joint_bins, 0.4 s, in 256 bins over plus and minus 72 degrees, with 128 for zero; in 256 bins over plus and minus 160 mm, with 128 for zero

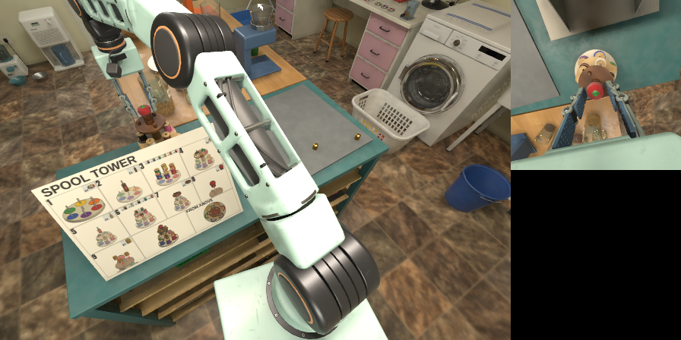R joints -15 55 22 45 -18 83 -163, 634 267 230, 0 0 -100, -24 97 0, 46. Torso joints 429. Base. Head -18 54. Camera -11 113 696, 56 -18 -81, -30 -95 0

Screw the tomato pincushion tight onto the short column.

134 131 146 129 113 129 113 48 130 128 128 128 128 128
